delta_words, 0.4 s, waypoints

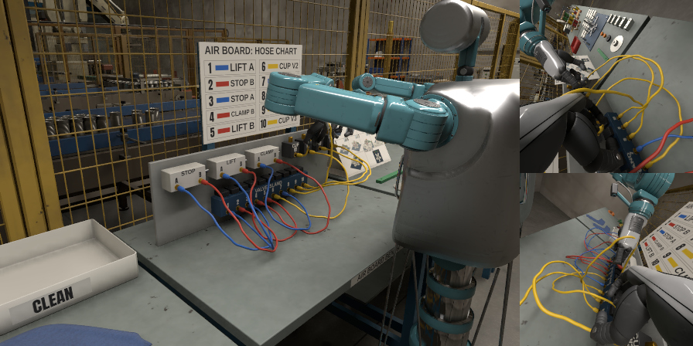R 301 293 1344, -1 100 2, -85 0 -53, 18, tips 17 24 107, 17 70 108, 6 43 74. L 171 294 1224, -39 92 3, -54 -20 -82, 17, tips 17 -24 106, 17 -69 108, 7 -44 75. Base. Camera 541, 0 30 95, 100 0 0

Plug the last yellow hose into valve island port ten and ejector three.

R right 8 up 12 near 33 tipnear 1 cw 13 open 11t499493500i499505500m500500499 L left 49 up 15 near 90 tipaway 3 ccw 14 tipright 7 open 11t499507501i499493500m500500500 B500500500
